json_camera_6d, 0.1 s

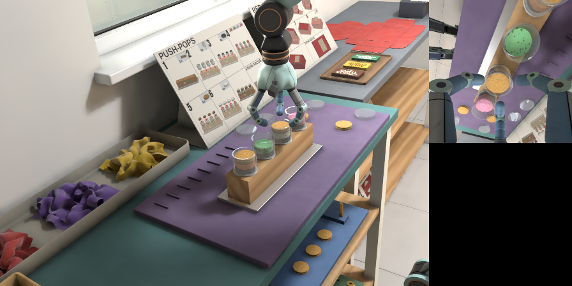R 154 -54 1126, 10 87 48, -75 -25 62, 58, tips 0 -38 138, 32 18 137, -31 18 137. Base. Camera 651, -10 -87 -48
{"arm": {"position": [0.154, -0.054, 1.126], "rotation": [-0.657, 0.422, -0.625, -0.747, -0.251, 0.616], "gripper": 0.058, "thumb": [0.000, -0.038, 0.138], "index": [0.032, 0.018, 0.137], "middle": [-0.031, 0.018, 0.137]}, "base": [0.000, 0.000, 0.000]}

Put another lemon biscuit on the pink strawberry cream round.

{"arm": {"position": [0.157, -0.087, 1.129], "rotation": [-0.657, 0.421, -0.625, -0.747, -0.252, 0.616], "gripper": 0.056, "thumb": [0.000, -0.036, 0.137], "index": [0.031, 0.018, 0.137], "middle": [-0.031, 0.018, 0.137]}, "base": [0.000, 0.000, 0.000]}
